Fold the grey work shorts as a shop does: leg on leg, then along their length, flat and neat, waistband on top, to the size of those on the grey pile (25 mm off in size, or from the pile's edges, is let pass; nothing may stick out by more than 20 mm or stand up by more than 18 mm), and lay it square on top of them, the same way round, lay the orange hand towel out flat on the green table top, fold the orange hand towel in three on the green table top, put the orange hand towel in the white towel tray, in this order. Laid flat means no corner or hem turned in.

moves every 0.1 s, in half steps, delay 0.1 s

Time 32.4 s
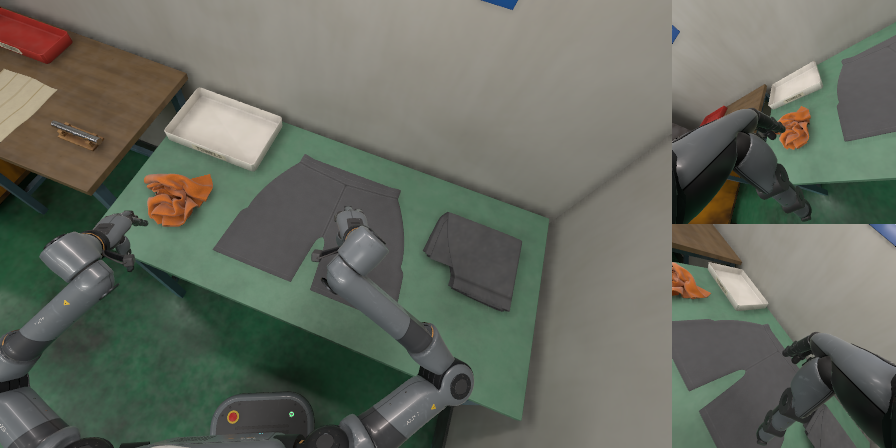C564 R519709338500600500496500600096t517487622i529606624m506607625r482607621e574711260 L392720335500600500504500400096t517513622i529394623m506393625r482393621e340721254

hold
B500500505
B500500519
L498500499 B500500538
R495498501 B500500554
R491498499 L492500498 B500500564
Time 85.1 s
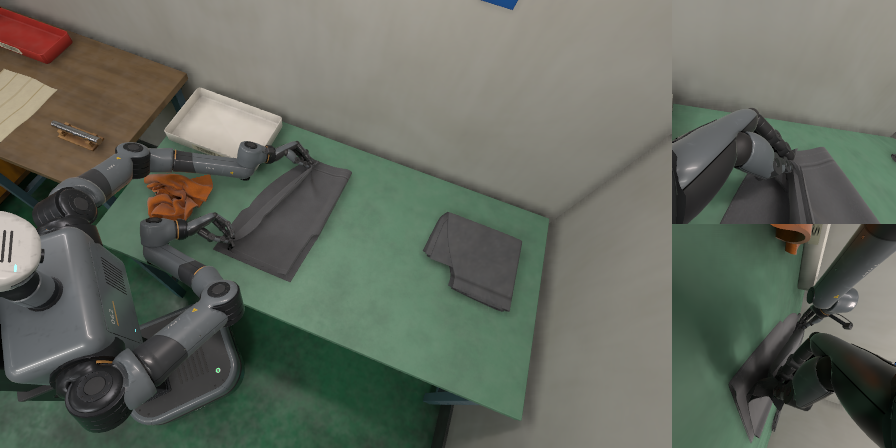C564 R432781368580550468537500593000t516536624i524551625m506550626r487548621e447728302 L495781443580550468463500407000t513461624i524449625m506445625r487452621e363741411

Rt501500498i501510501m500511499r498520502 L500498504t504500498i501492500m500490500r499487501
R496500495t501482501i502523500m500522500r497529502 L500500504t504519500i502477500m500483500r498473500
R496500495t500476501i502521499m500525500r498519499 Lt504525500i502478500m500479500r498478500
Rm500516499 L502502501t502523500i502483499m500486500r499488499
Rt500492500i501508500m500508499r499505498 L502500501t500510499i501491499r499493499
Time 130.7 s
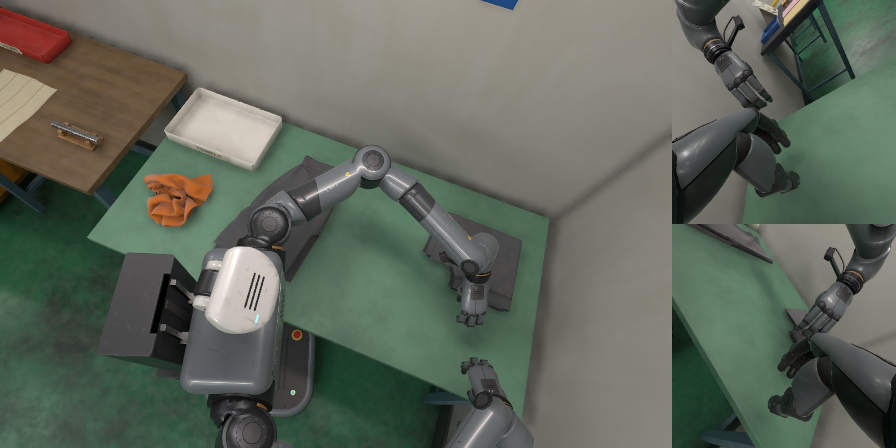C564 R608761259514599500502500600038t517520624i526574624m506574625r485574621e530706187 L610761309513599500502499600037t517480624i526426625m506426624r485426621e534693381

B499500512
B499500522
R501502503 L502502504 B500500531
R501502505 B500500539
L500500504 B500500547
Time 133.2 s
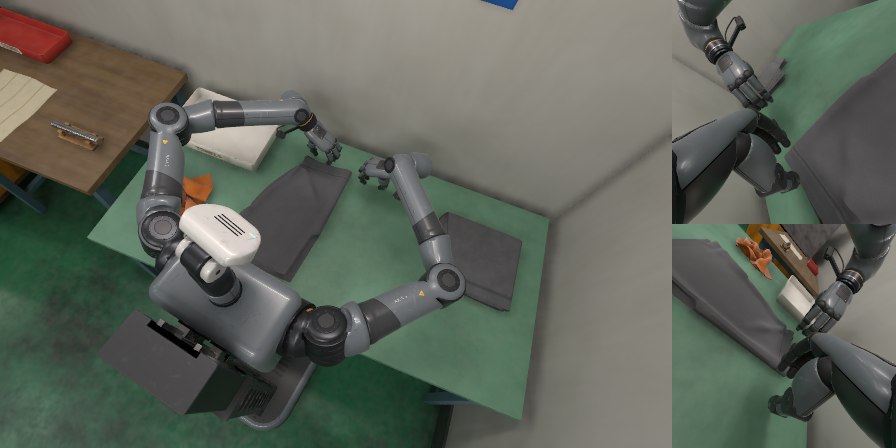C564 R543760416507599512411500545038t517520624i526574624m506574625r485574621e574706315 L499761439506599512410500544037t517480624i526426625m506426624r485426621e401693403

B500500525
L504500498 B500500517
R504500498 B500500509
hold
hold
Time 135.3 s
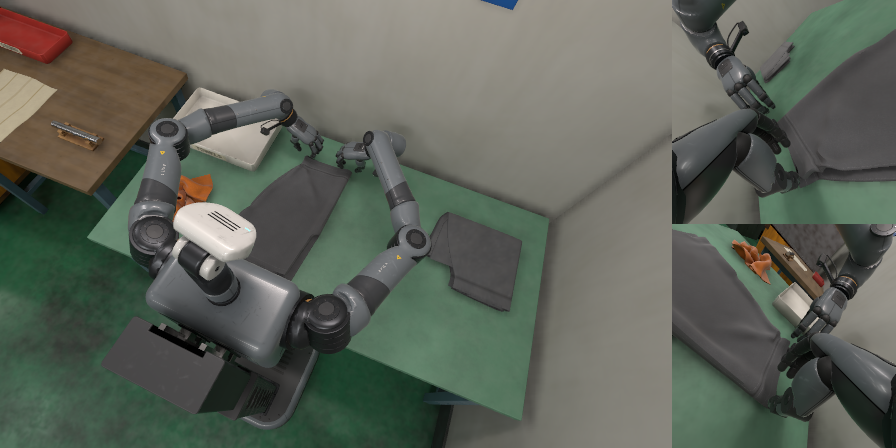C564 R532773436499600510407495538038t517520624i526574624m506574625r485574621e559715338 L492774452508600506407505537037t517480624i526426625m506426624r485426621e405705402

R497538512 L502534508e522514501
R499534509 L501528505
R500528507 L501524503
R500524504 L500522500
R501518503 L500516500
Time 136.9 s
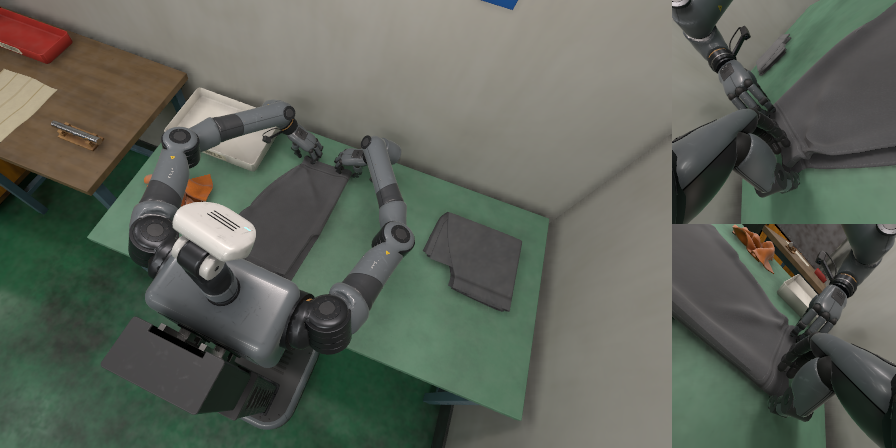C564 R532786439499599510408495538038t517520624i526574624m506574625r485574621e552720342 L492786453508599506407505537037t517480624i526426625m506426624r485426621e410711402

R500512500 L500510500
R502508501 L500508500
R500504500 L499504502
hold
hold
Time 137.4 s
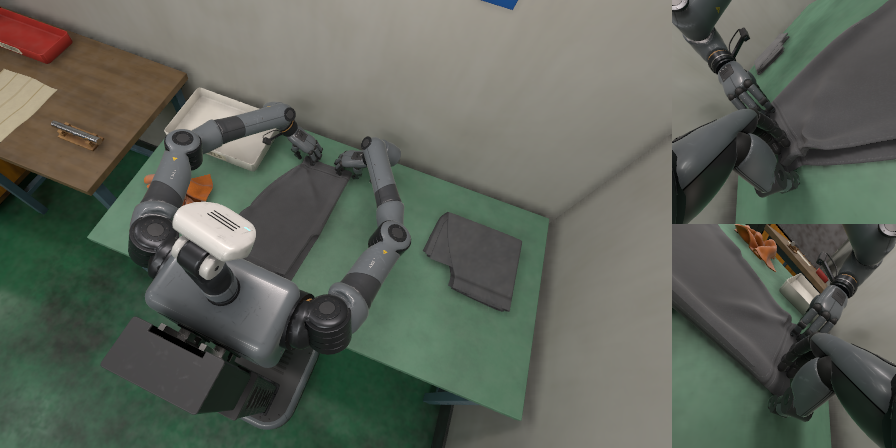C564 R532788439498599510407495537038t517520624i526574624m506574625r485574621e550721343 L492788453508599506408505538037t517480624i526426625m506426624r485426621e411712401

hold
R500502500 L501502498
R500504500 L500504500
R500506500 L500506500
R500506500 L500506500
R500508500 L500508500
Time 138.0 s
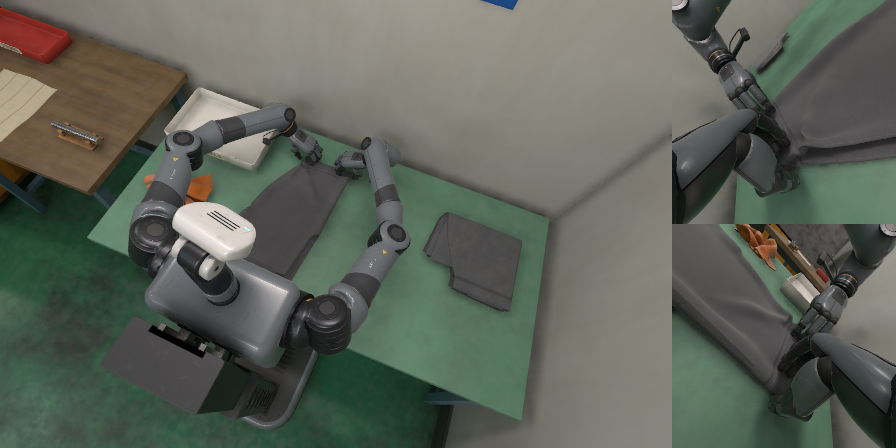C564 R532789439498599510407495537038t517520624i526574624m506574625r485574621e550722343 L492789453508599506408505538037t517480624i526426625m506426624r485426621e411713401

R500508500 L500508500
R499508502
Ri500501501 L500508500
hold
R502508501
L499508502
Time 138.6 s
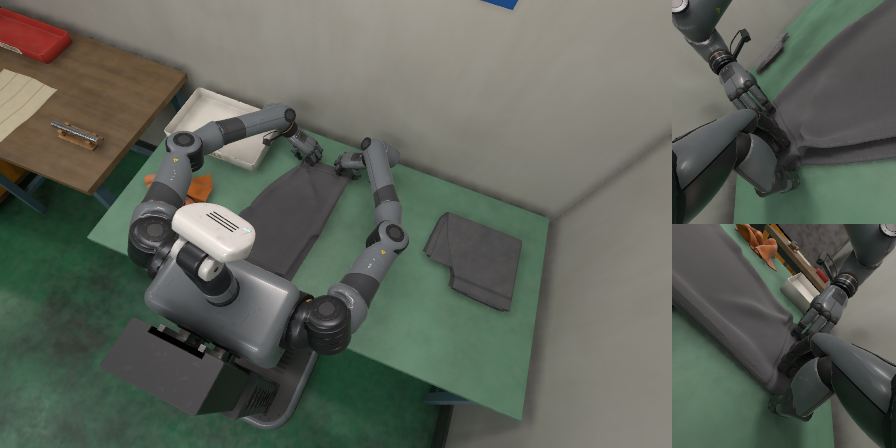C564 R532790439498599510407494537037t517520624i526573625m506574625r485574621e549722343 L492789453509599506408506538037t517480624i526427624m506426624r485426621e411713401

Ri500502500
Ri500503500
Li500498501
hold
R499508502t500505500i500496501m500494500r501494500 L500508500t500494500i500504500m500504500r500505500
R496508502i500496500 L503508499i500505500
R495508504t500505500i500495500m500494500r501494499 L504510500t500495500i499505500m500504500r500506500
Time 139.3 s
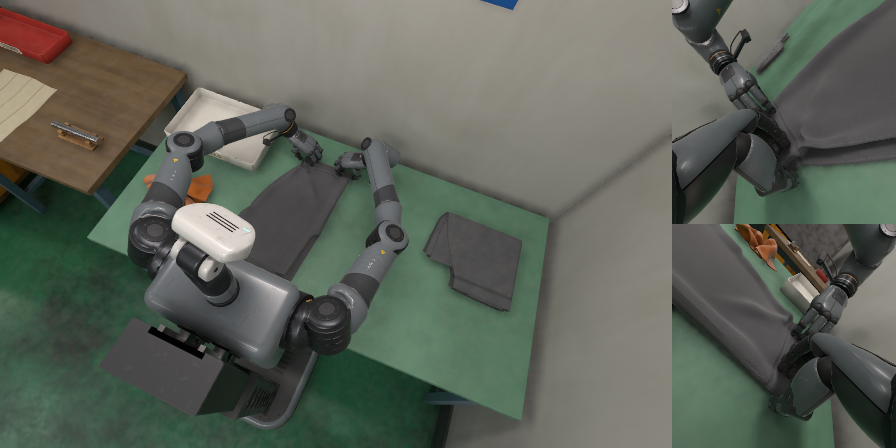C564 R531790439498599511407494537031t517523624i526571625m506569625r485569621e549722344 L493789453509599506408506538030t517476624i526429625m506429624r485430621e411713401

R495510504t500504500i499494500m500494500r501494499 L504508500t500495500i500505500m500504500r500506500
R495508504t500504500m500494500r500494500 L503508499i500505500m500504500r501506500
R495508504t500504500i500495500m500494500 L504510500t500496500i500505500m500504500r501506500
Rt500505500i499495500m500494500r500495500 L504510500t500495500i500505500m500504500r501506500
R498510503t500505500i500495500m500494500r500495500 L504510500t500495500i500505500m500504500r501506500
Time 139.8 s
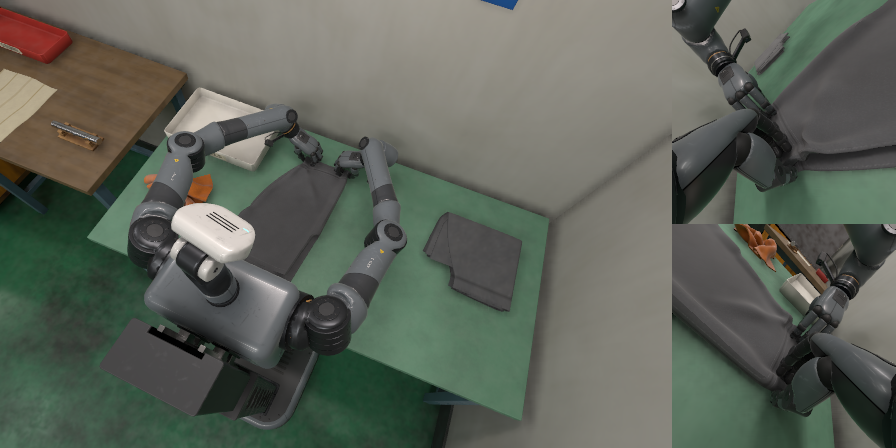C564 R529790439498599510407494537016t517529624i525563625m506560625r486561621e548722344 L494789452509599506408506538018t517470624i525436625m506436624r486440621e412714401

R497510505t500505500i500495500m500494499r500495500 L504510500t500494500i500505500m500504501r501506500
R497510505t500506500i499494500m500493499r500495500 L504510500t500494500i499506500m500504501r501506500
R498508503t500506500i500495500m500494500r500495500 L504510500t500493499i499506500m500505500r501506499
R498510503t500507500i499495500m500494500r500495500 L506510501t500492499i499507499m500506499r501506499
R497510505t500508499i499494499m500494499r500495500 L506510501t500492499i499507499m500506499r500506500
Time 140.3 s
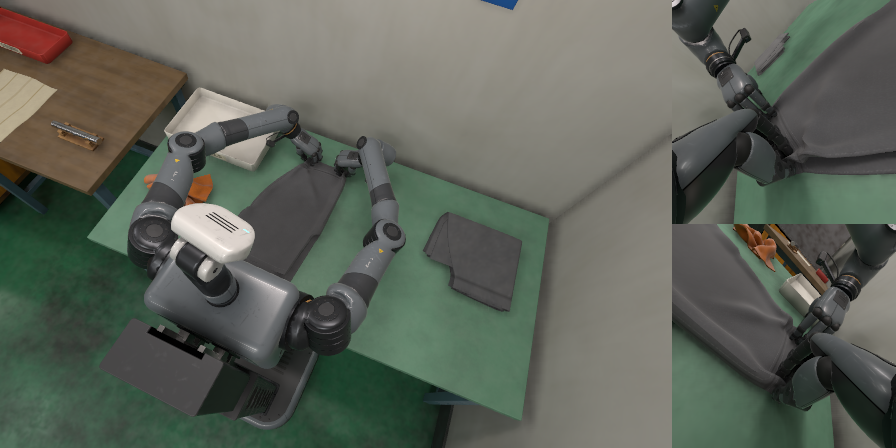C564 R528790440498599511407494537005t517533625i524557625m506553626r487554621e547722345 L496789452509599506408506538006t517465624i524442625m506442625r487449621e413714401

R497510505t500504499i499494500m500494499r501494500 L504508500i499507500m500505500
R498510503t500507499i500496500m500497499 L504508500t500496499m500505500
Rt502518495i499493497m500494497 Lt500498499i500500499m500505500
R501510503t503531489i499488494m500491495 Li500499499m500506500
Rt505539484i499484492m500488494 Lt501490497i500506498m500502499
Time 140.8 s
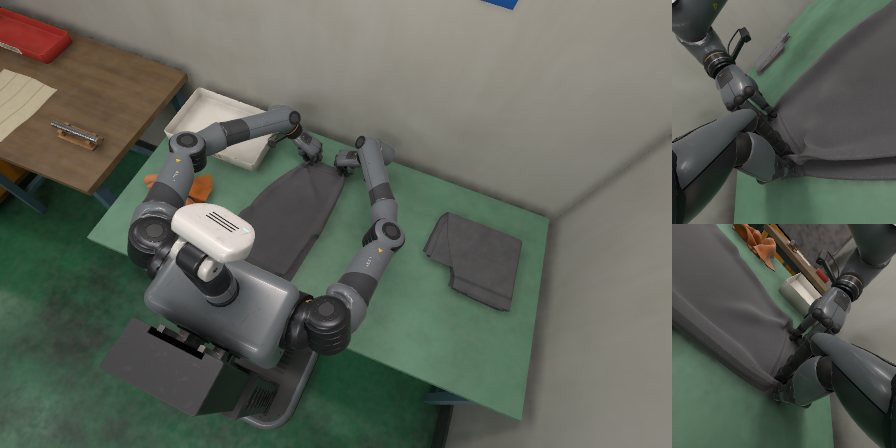C564 R527789441498599510407494537000t516533625i524550625m506550626r487548621e547722345 L497789451508599506408505538000t516466625i524449625m506450626r487453621e413713401

Ri499485492 Lt503478493i499512496m500504497
Lt504468487i499517492m500507495
Ri499484492 L498510503t505465485i498519491
hold
hold
Lt505468486
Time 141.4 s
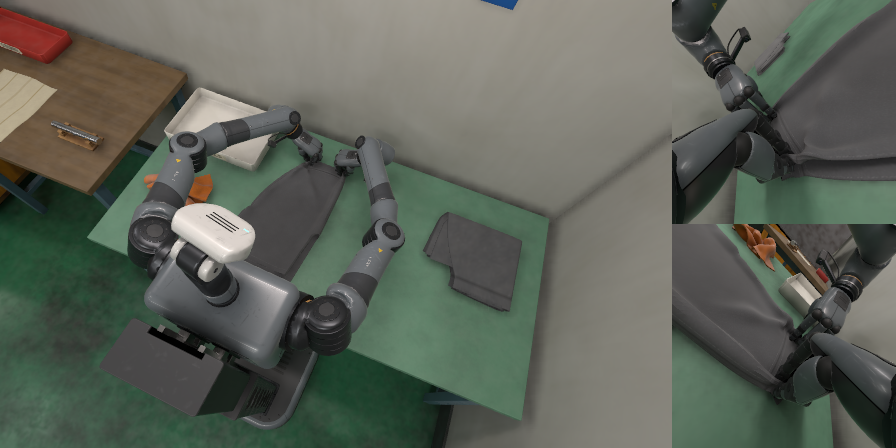C564 R527789440498599511407495537000t515536625i524552625m506551626r487548621e547722345 L497789451508599506408505538000t516462624i524448625m506449625r487453621e414713401

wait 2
R500506500 L499506502
R500502500 L499504502
R500498500 L500500500
R501494498 L498496499
R501490498 L498492499
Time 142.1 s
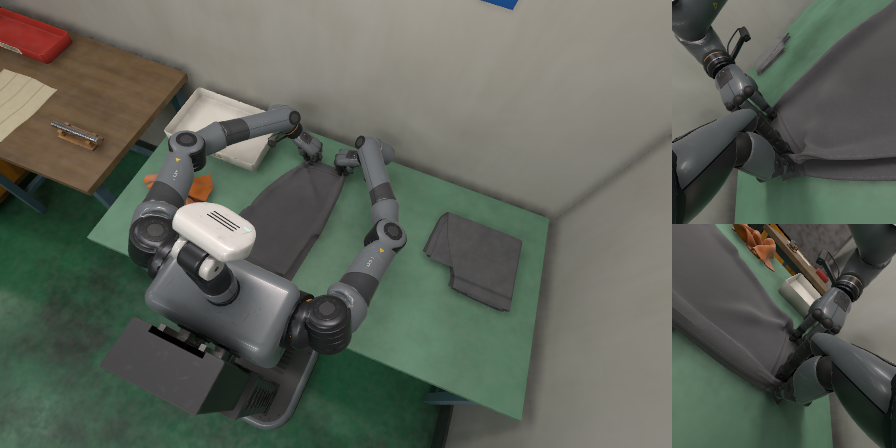C564 R527788440498599510407495537000t516536625i524552625m506552627r487548621e548722344 L497788451508599506408505538000t516461624i524448625m506449625r487453621e413713401

R499486497 L499486497
R499484497 L499484497
R500484496497502501500 L499486497
R500486496 L499488497
R499488497500500500500 L499488497498498499500
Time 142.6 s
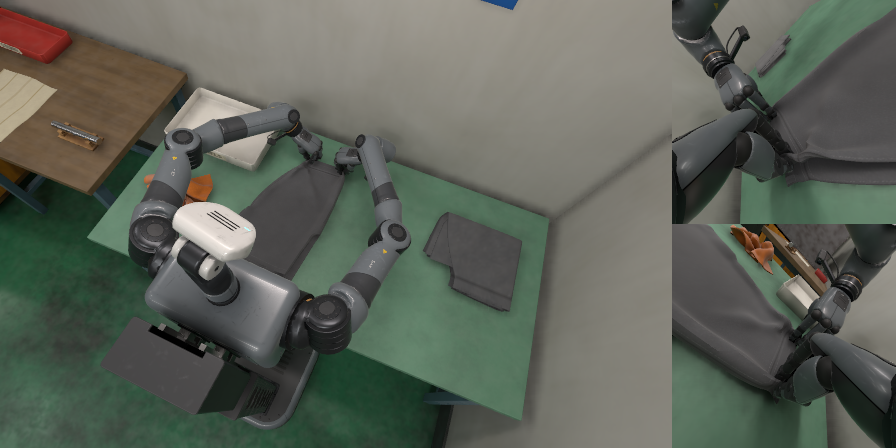C564 R527784439498600509408495538000t516536625i524552625m506552627r487548621e550720343 L496784451508599506408505538000t516461624i524448625m506449625r487453621e411711402

R499490497 L498490499
R499492497 L498492499
hold
hold
R500500500
hold
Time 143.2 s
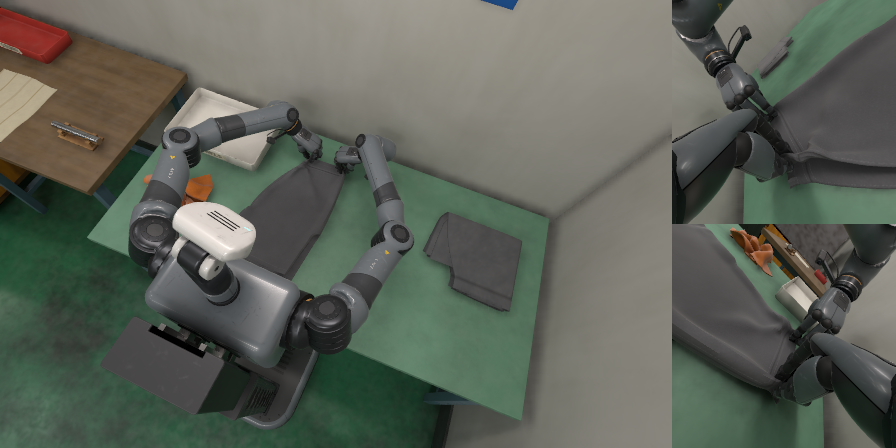C564 R527783439498600509407495538000t516536625i524552625m506552627r487548621e552720342 L496783450508599506407506537000t516461624i524448625m506449625r487453621e410710402

Lt505470486i498520491
L501502498t503481492i499510496m500500498r499493501
L501504498499502502500t501504499i501491500m500489500r498480502
L503504499t501520500i502480500m500477501r497472501
Lt501524500i502477499m500481500r498482500
L502502501m500487500r499493498
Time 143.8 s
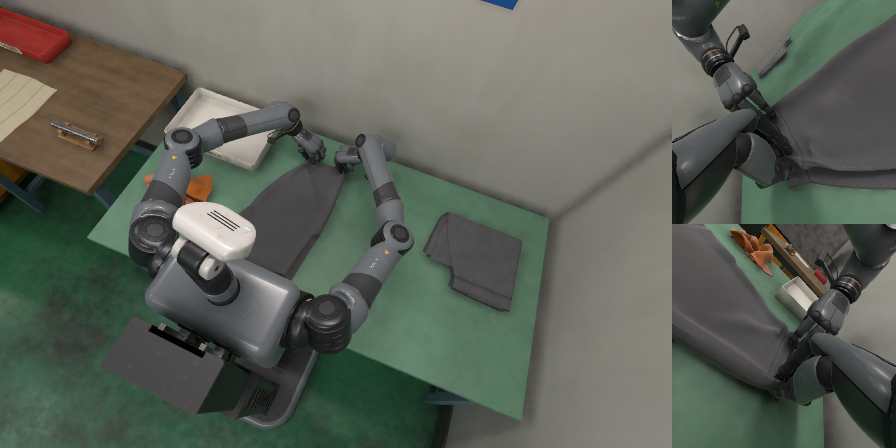C564 R527783439498600509407495538000t516536625i524552625m506552627r487548621e552720342 L497784450508600505408505538030t517476624i526430625m506429625r485427623e411711402

L503502499497500501500t500507499i501493499r500497498
L504504500t500501500i500499500
L504502500500500500500m500499500
L503502499r500499500
L504500498
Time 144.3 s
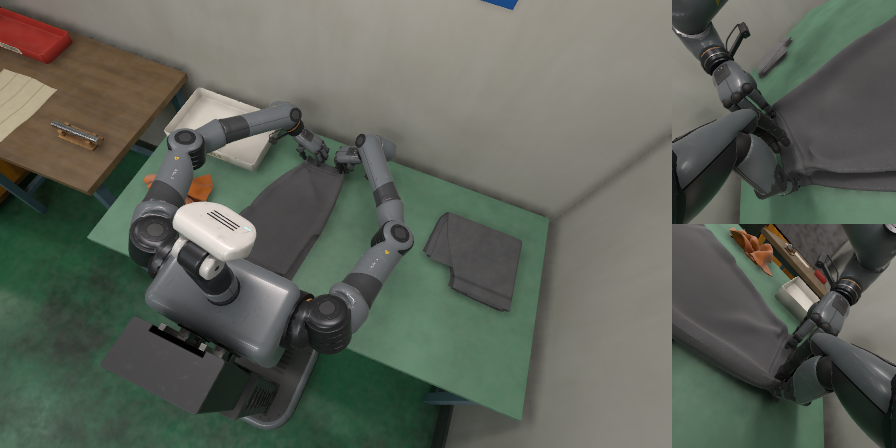C564 R527783439498600509407495538000t516536625i524552625m506552627r487548621e552720342 L498784450507600504408505538042t517483624i526424625m506424625r485424621e413711402

L504500498
L505502499
hold
L503502499
L501504498
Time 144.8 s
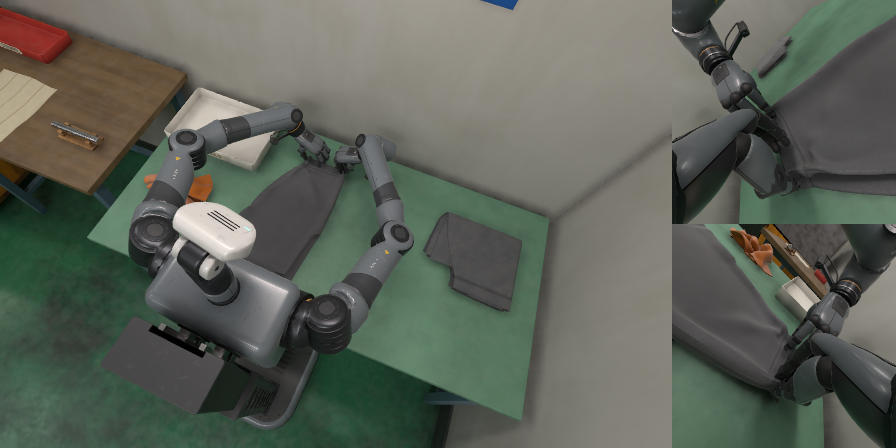C564 R527783439498600509407495538000t516536625i524552625m506552627r487548621e552720342 L499785450507600504408505538042t517483624i526424625m506424625r485424621e413712401

L501506498
L501508498
L500510500
L500512500
L500512500
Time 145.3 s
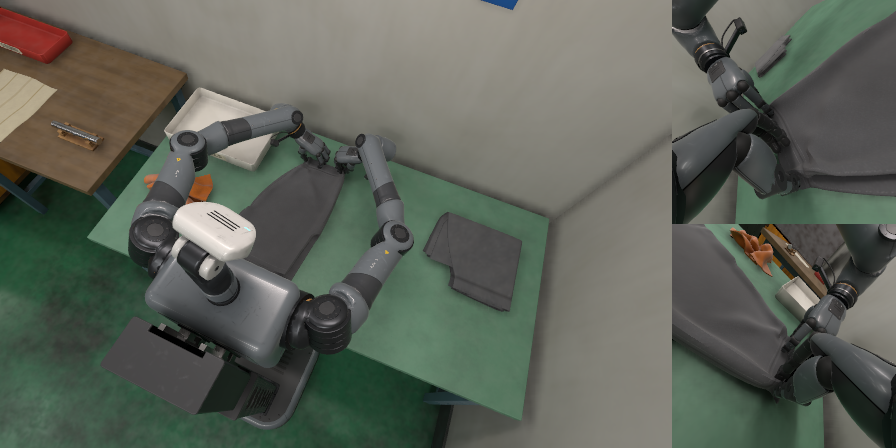C564 R527783439498600509407495538000t516536625i524552625m506552627r487548621e552720342 L499787450507600504408505538042t517483624i526424625m506424625r485424621e414713401

hold
hold
hold
L500502500t500499500
L500504500
L500508500
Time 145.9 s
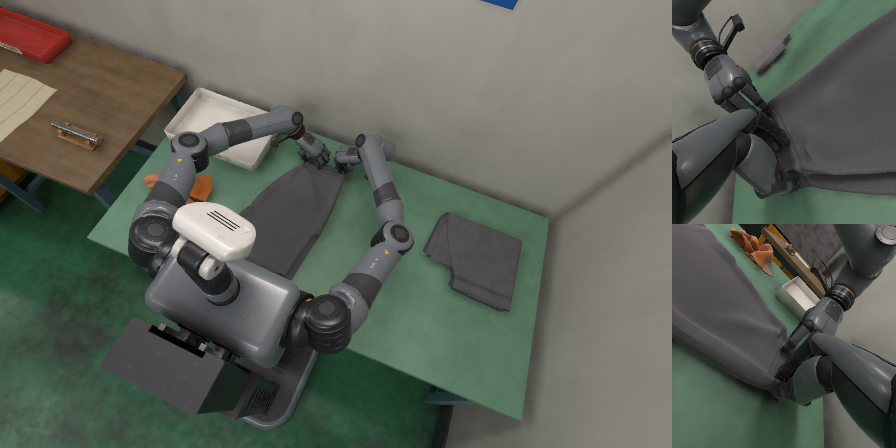C564 R527783439498600509407495538000t516536625i524552625m506552627r487548621e552720342 L499788450508600504408505538042t517483624i526424625m506424625r485424621e415714401

L500508500
L500508500
L500508500
L500508500
Lt501499500
L500510500
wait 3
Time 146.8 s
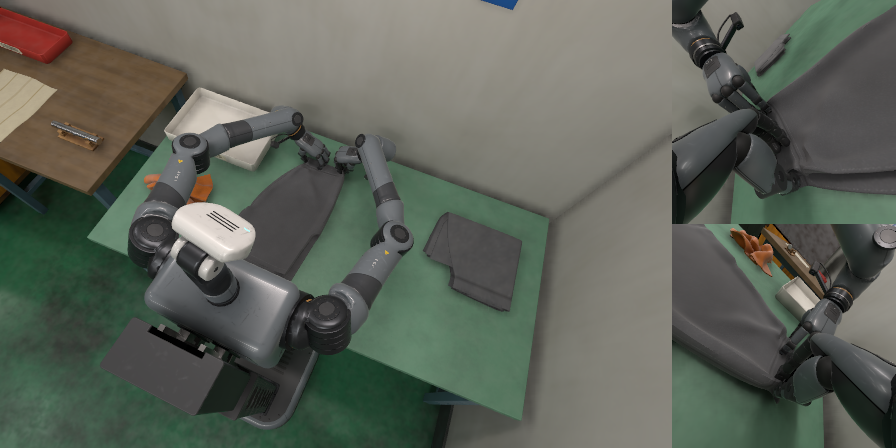C564 R527783439498600510407495538000t516536625i524552625m506552627r487548621e552720342 L499789450508600504408506538041t517482624i526424625m506424625r485424621e415715401

L500510500
L500510500498500499500
L500512500
Lm500499500
L500512500500500500500
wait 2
Li500499499
Lt500499500
hold
Lt499500500
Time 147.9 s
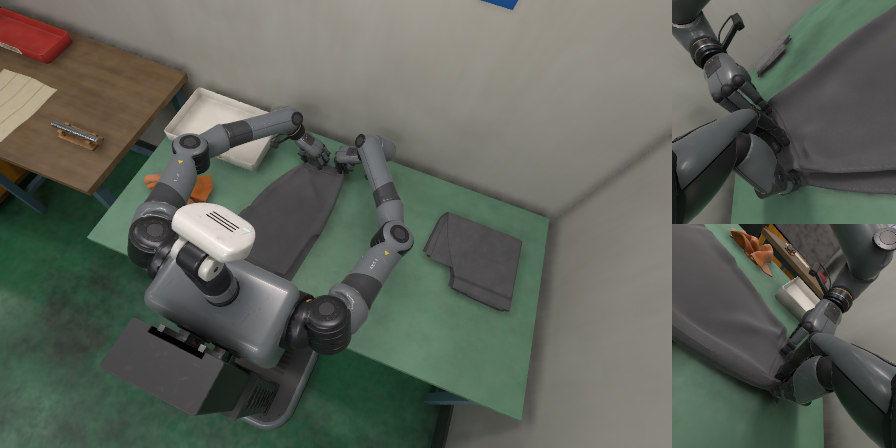C564 R527783439498600510407495538000t516536625i524552625m506552627r487548621e552720342 L499789450509600504408506538042t517482623i526424624m506424625r485424621e415715401

Li500500501
hold
L501510498t500495500i500504501m500505500r500505500
L503510499
L504512498i500505500m500505500r500505500
L504512498t500496500i499506500m500505500r500504500
L504512498t500496500m500505500r500504500
L503510499i499506500m500505500r500504500
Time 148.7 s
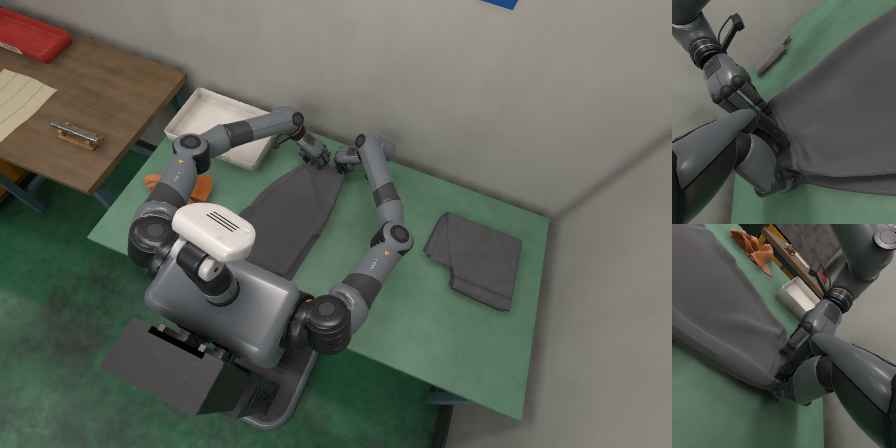C564 R527783439498600510407495538000t516536625i524552625m506552627r487548621e552720342 L500789450509600504408507538033t516479624i526429625m506430625r485431621e416715401

L503512499t501495500i499506500m500505500r500504500
L503512499t501495500i499506500m500505500r500504500
L503512499t500495500i499507500m500506500r500504500
L503512499t500494500i499507500m500506500r500504500
L502512501t500494500i499508500m500506500r500504500
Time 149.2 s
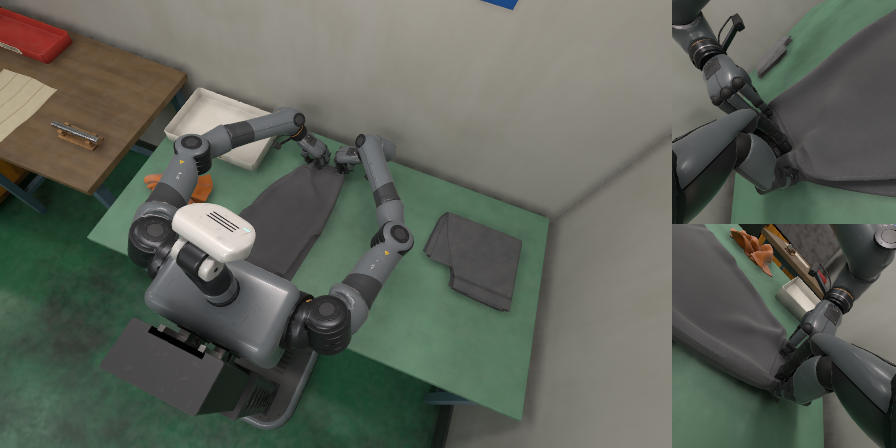C564 R527783439498600510407495538000t516536625i524552625m506552627r487548621e552720342 L502789449509599504408507538020t516474624i525437626m506438625r486438621e416715401

L502512501t500494499i499508499m500506499r500504500
L500512500t500493500i500504499m500507499r500505500
L500512500m500507500r500505500
L502512501t501498499m500506499r500505500
Lt501491498i499506498m500504498r501507500
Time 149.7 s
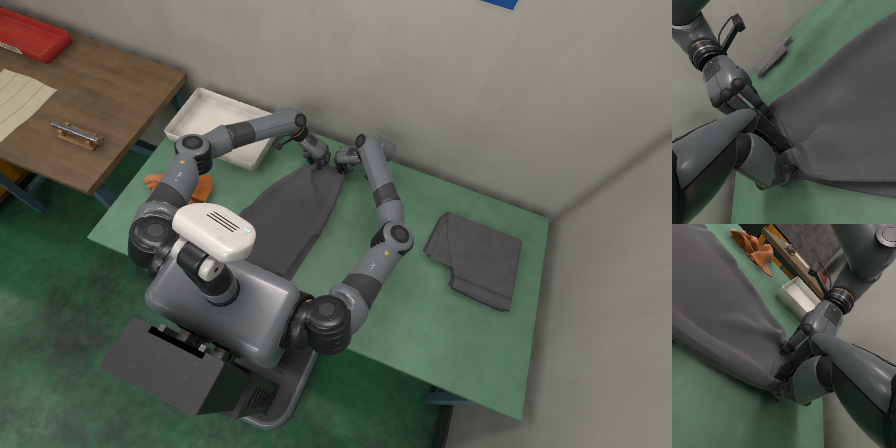C564 R527783439498600510407495538000t516536625i524552625m506552627r487548621e552720342 L503789448509599504408507538012t516471625i525441625m506444626r487445621e417715401

L502512501t502479494i499512496m500506496
L500512500t503470489i499517493m500509495
Lt504469487i499518493
Lm500509496
hold
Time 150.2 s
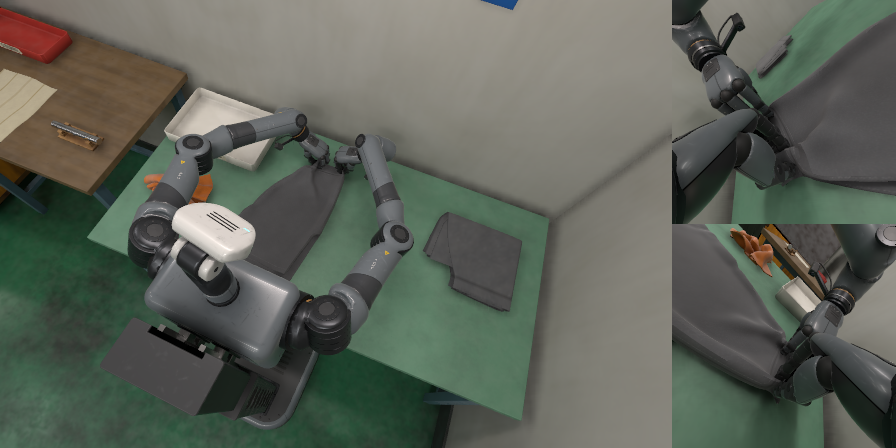C564 R527783439498600510407495538000t516536625i524552625m506552627r487548621e552720342 L503789448509599504408507538006t516467623i524444625m506445625r487450621e417715401

hold
Lt504470488m500510496r500501500
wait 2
Li499517493e497518498
Le494538494
Li499518493r500501500e493546492
Lm500511495e498550487
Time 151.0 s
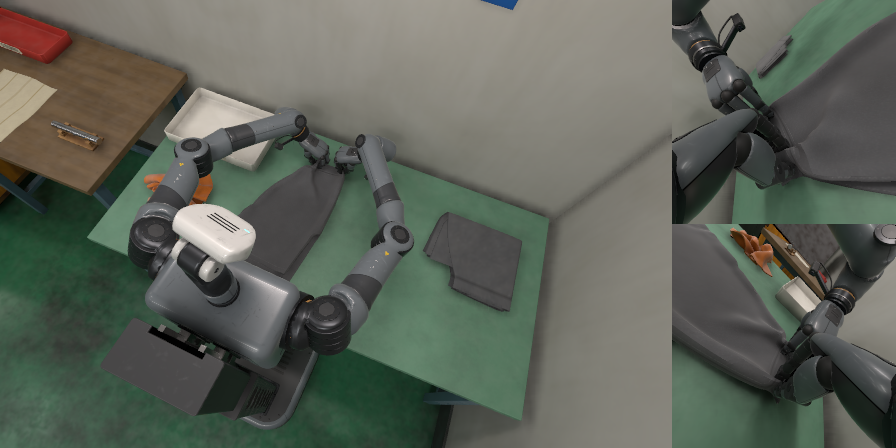C564 R527783439498600510407495538000t516536625i524552625m506552627r487548621e552720342 L503788448509599504408507538006t516467624i524444625m506445625r487451621e416720400

Le502552485
L497516501t504469487e506550482
Le509550480
Le515548479
Le519546476
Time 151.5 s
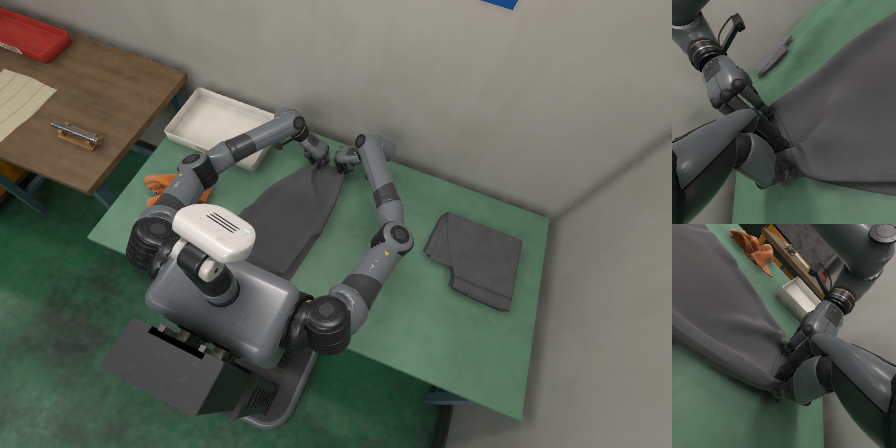C564 R527783439498600510407495538000t516536625i524552625m506552627r487548621e552720342 L503788448510599504408507538005t516467624i524445625m506445625r487452621e417733395

Le524544475
L496516500e523538476
L497512498e511522485
R500500500 L497508498e499510495
R500498500 L497502498501500503500e494506499
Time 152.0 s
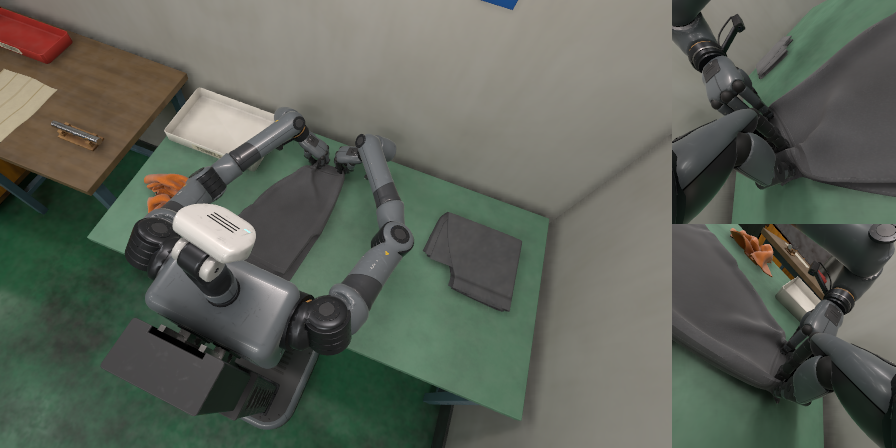C564 R527783439498600510407495538000t516536625i524552625m506552627r487548621e552720342 L503788448510599504408507538005t516467624i524445625m506445625r487452621e420740391

R500496500 L495498497
R499496497503500499500 L495492497502500501500
R498496496 L496488495
R499496495 L497484494502500501500
R499492495 L497484494503500502500
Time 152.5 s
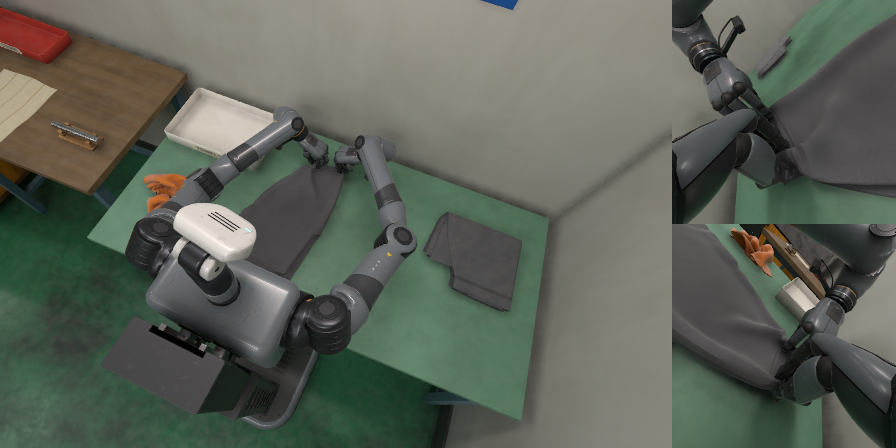C564 R526782438499599511407495538000t516536625i524552625m506552627r487548621e554720341 L502785447509599506408506538005t516467624i524445625m506445625r487452621e418741391

R497492494501500498500 L497482494504500500500
R498492492503500499500 L496480491504500500500
R497488489504500498500 L495478488504500500500
R495484485504500498500 L495476485504500500500
R494482483504500498500 L492474482504500500500
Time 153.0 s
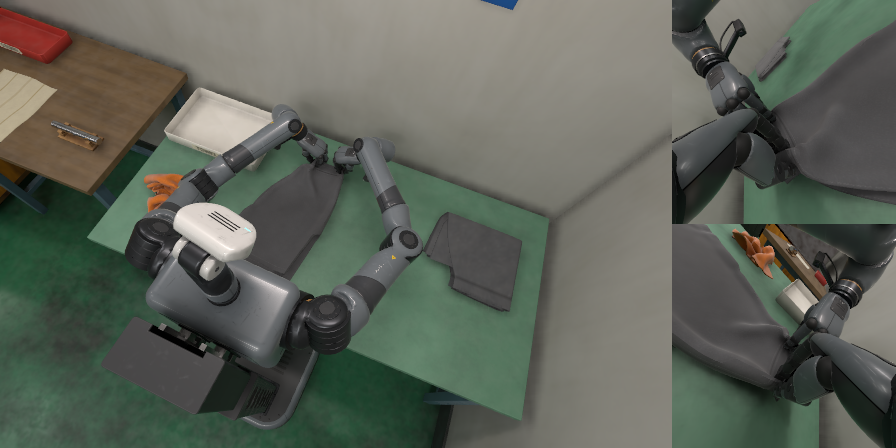C564 R525779436501599513407495537000t516536625i524552625m506552627r487548621e558719337 L501779444509599510407504538005t516467624i524445625m506445625r487452621e413742391

R492480479505500496500e527484477 L492472479505500499500
R489476475505500496500 L490470473505500499500
R488470470505500496500 L488470470507500500500
R486468464506500497500 L488468465507500500500
R485466461506500497500 L486466464507500500500
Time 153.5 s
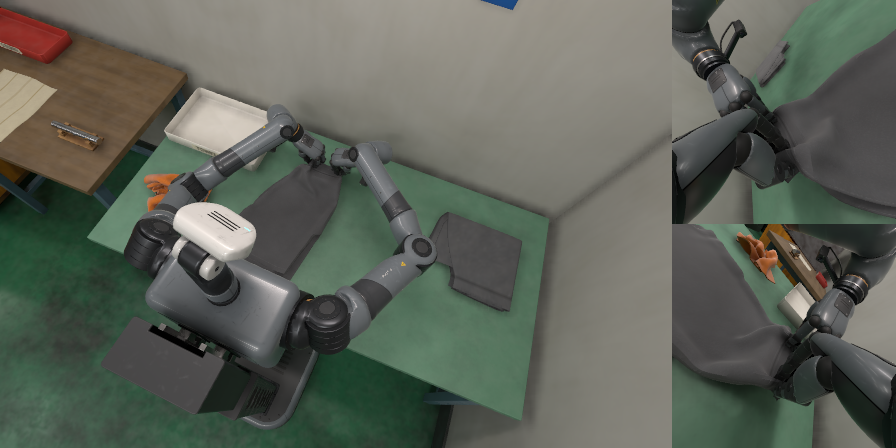C564 R523772429504598518407497537000t516536625i524552625m506552627r487548621e566715329 L498772438510598516407503538005t516467624i524445625m506445625r487452621e405745389

R485464459505500496500 L485466461507500500500
R484460456506500494500 L485464459507500500500
R482458455507500495500 L486464457507500500500
R482460455506500494500e523472465 L486464457507500500500
R484462456505500496500e521470468 L485466459507500500500
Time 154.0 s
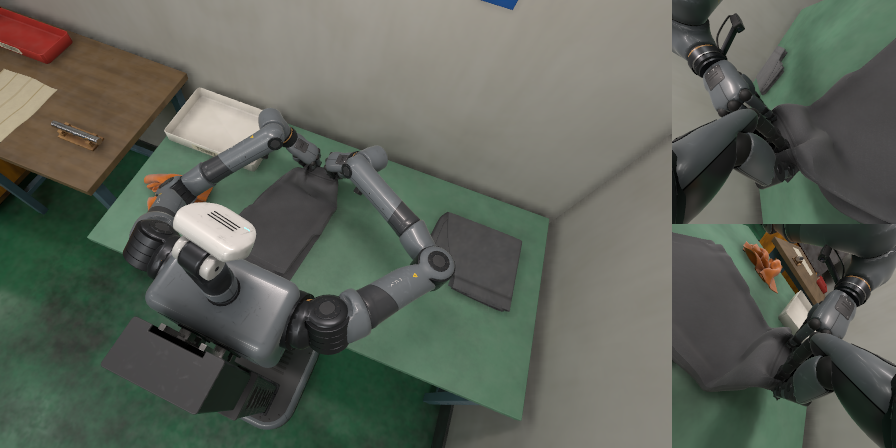C564 R518760417510596525407500537000t516536625i524552625m506552627r487548621e574709319 L494761426511596524407501538005t516467624i524445625m506445625r487452621e396747386

R485462459506500497500 L484466460507500500500
R484468460506500497500 L484468463507500500500
R486464464507500495500 L486464464508500498500
R487470462506500497500 L485468461508502498500
R486470464506500497500 L486468464508500498500
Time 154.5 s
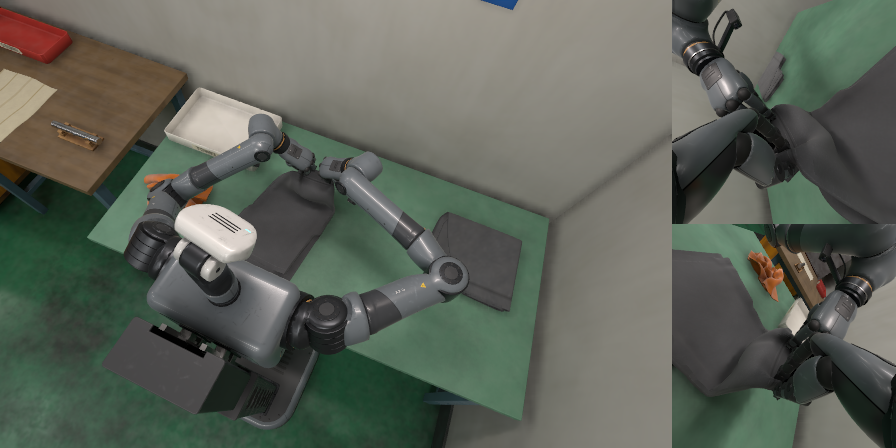C564 R514752408512594531407500538000t516536625i524552625m506552627r487548621e578703311 L490753417513594531407500538005t516467624i524445625m506445625r487452621e390749384

R488472465506500497500 L487470467507500500500
R489472468506500497500 L489474468505500499500
R488474470506500497500 L490474469506500497500
R488474470506500497500 L489474471506500497500
R489476471506500497500 L488476472505500499500
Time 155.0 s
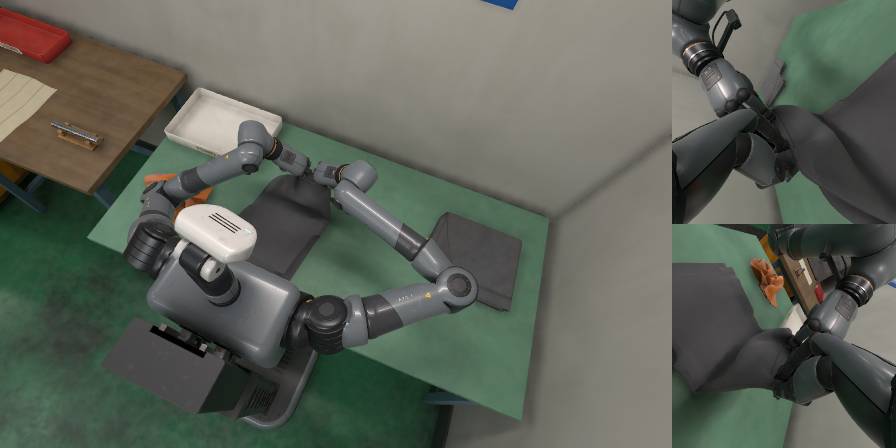C564 R510744399516591537407500538000t516536625i524552625m506552627r487548621e580699304 L486745408515591538407500537005t516467624i524445625m506445625r487452621e386749383

R490478473505500499500 L489478475505500499500
R491480476505500499500 L491480476505500499500
R492482479505500499500 L493482477504500500500
R493484480504500498500 L492484479504500500500
R495486481504500498500 L492484482504500498500
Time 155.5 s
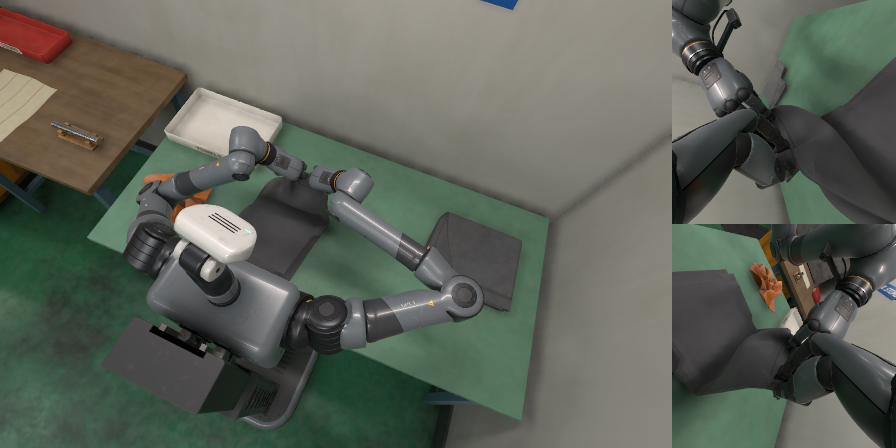C564 R508739393517589542407500538000t516537625i524552625m506552627r487548621e581697298 L484740402516589542407499537005t516467624i524445625m506445625r487452621e384748383

R494488483 L494486483504502498500
R495488485503500499500 L495488485
R494488487 L495490485503500499500
R489492487502498497500e501506498 L496490486504500500500e512512488
R486494487502496497500e502572513 L498490487504500500500e555552469
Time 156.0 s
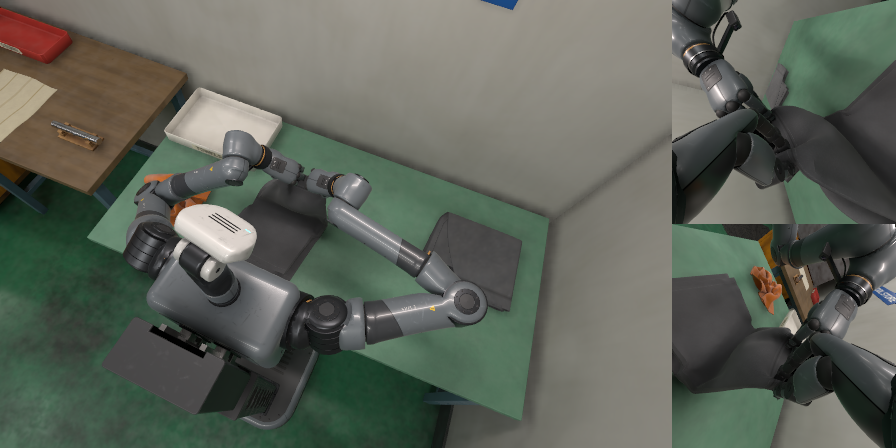C564 R506736389518588544407501537000t516537625i524552625m506552627r487548621e581696296 L482737399518588545407500538005t516467624i524445625m506445625r487452621e384749381

R493492489503498499500e494642522 L497490489e598584451
R501490491503500499500e473678531 L498494492502500501500e622586437
R508490493503504499500e456658528 L498496492502500501500e614562439
R507494495e468592516 Le567530465
hold
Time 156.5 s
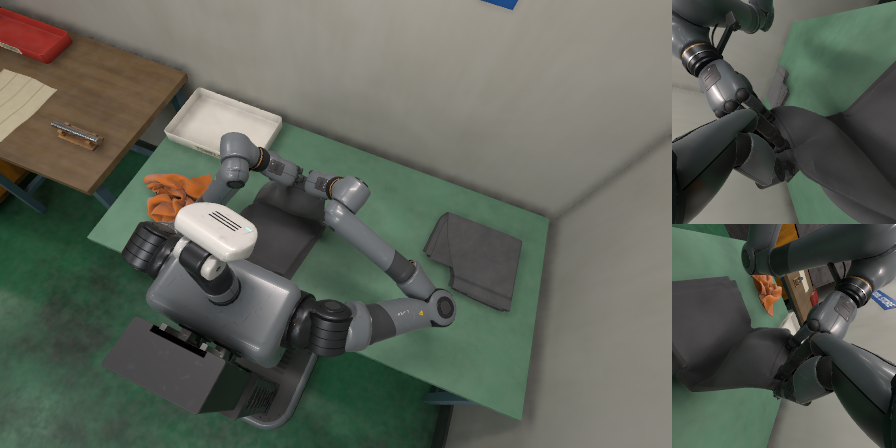C564 R506734387518587546407500537000t516537625i524552625m506551627r487548621e575731302 L482735397519587546408500538005t516467624i524445625m506445625r487452621e408766367

hold
hold
R500500500500500500500 L501498498
L501498498
hold
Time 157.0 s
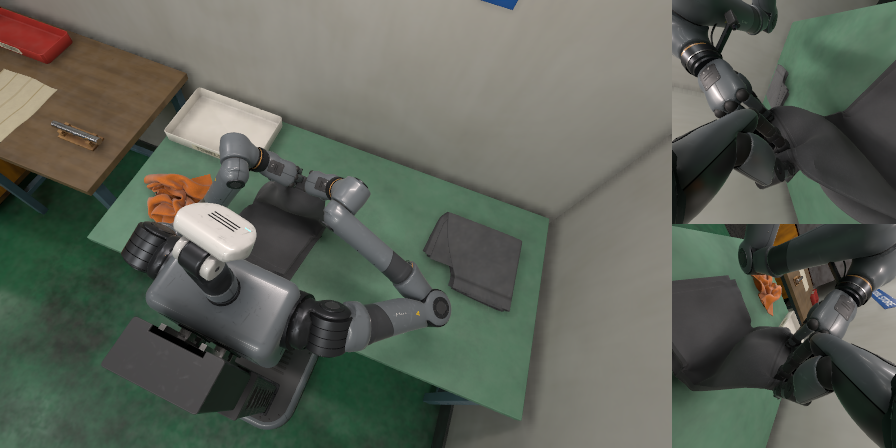C564 R506734387519587546407500537000t516537625i524552625m506551627r487548621e575731302 L482735396518587546407500538005t516467624i524445625m506445625r487452621e409766368

hold
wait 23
R502500501 L500500500
R502500504 L501500503 B499500500
R501500505 L501500505 B497500500
R501498505 L501498505 B496500500
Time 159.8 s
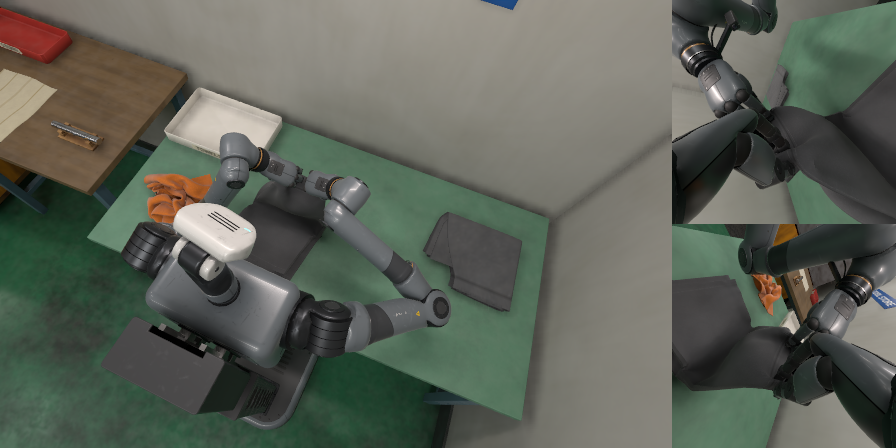C564 R506734388519587546407500537000t516537625i524552625m506551627r487548621e575731302 L482735397518587546407500538005t516467624i524445625m506445625r487452621e409766367

R503498506 L501498505 B496500500
R505498507 L502498508 B495500500
R506500510 L505500512 B494500500
R505498512 L505500512 B493500500
R505498512 L505498512m500511495 B493500500
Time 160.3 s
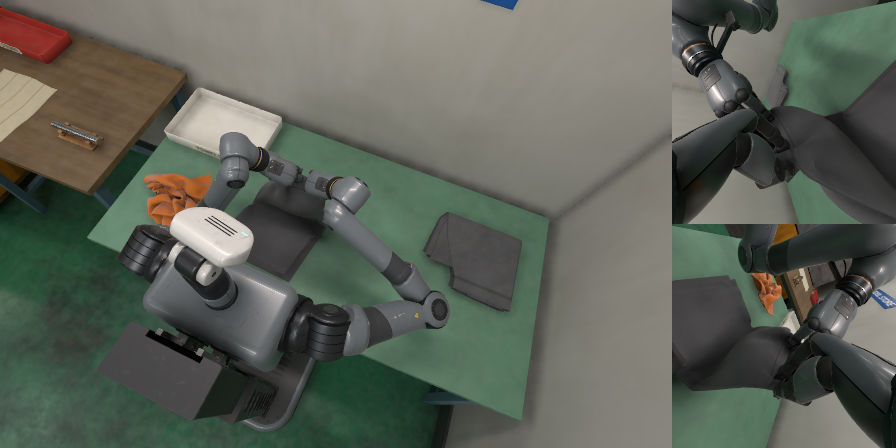C564 R506734387519587546407500537000t516537625i524552625m506551627r487548621e573731300 L482735397518587546407500538005t516467624i524445625m506445625r487452621e408765366

R505500515 L505498515 B492500500
R508500518 L508500518 B491500500
R510500519 L508500518 B490500500
R508498518 L508498518 B489500500
R508498518 L510498519i499518492 B488500500
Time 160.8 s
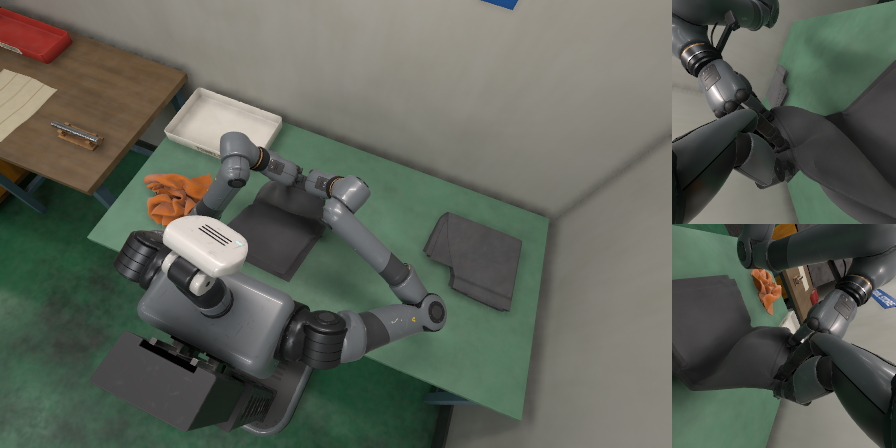C564 R506734388519587546407500537000t516537625i524552625m506551627r487548621e571731298 L482735397518587546407499538005t516467624i524445625m506445625r487452621e407764363

R508498521 L508500521 B488500500
R510500522 L509500524 B487500500
R511500525 L511500525 B486500500
R513498526 L511498525e512494507 B486500500
R511498525 L509498524 B486500499
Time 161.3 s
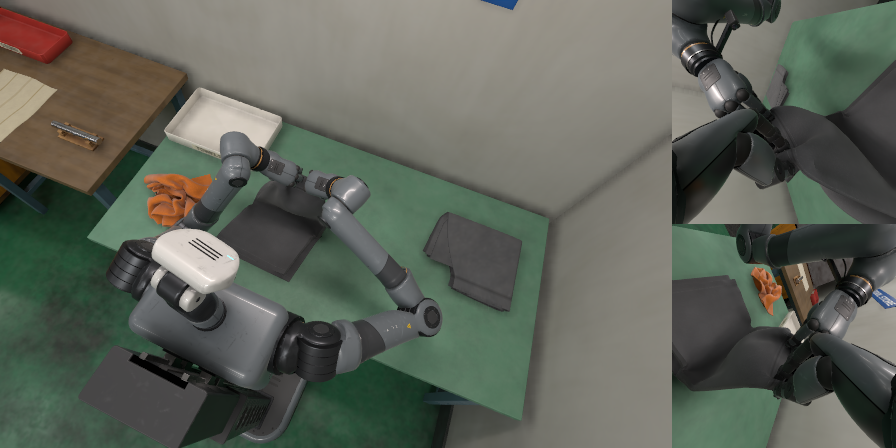C564 R506734388519587546407501537000t516537625i524552625m506551627r487548621e567730295 L482735397518587546407499538005t516467624i524445625m506445625r487452621e406762359

R510498527 L510500527 B485500499
R511498529 L511500529 B484500500
R513498529 L512498530 B484500500
R513500529 L512498528 B484500500
R512498530 L512498530 B484500500
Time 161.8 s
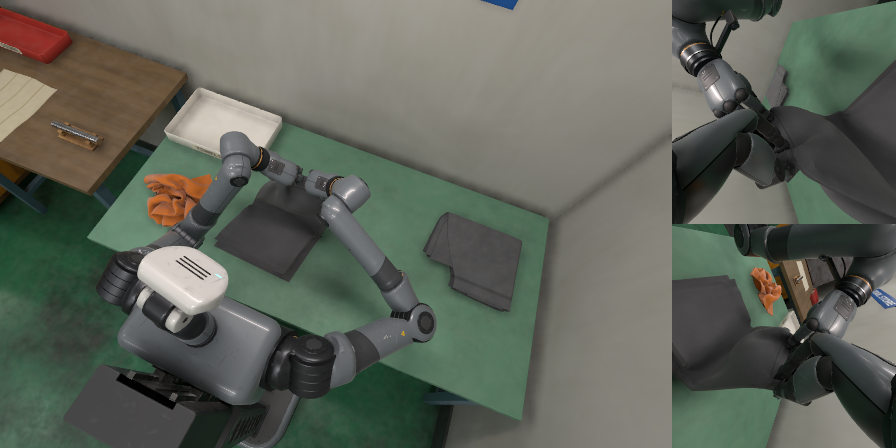C564 R506734388519587546407500538000t516537625i524552625m506551627r487548621e562729291 L482735397518587546408499538005t516467624i524445625m506445625r487452621e405759355

R512498530 L512500530 B483500500
R512498530 L512498530 B483500500
R514500531 L512498530 B482500500
R514500531 L512498530 B483500500
R514500531 L513500533 B482500500
